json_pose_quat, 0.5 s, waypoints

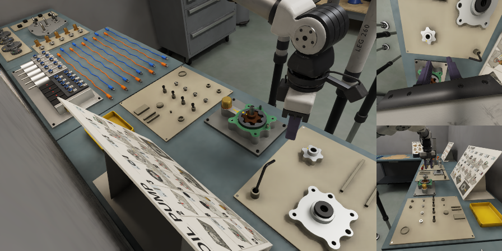R 571 290 109, 1 1 -100, 86 52 1, 36. Base. Camera 923 521 527, -28 -65 -71, -85 51 -13
{"arm": {"position": [0.571, 0.290, 0.109], "rotation": [0.001, 0.491, 0.871, 0.004], "gripper": 0.036}, "base": [0.000, 0.000, 0.000]}

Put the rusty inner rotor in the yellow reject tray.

{"arm": {"position": [0.570, 0.159, 0.094], "rotation": [0.002, 0.628, 0.778, 0.001]}}
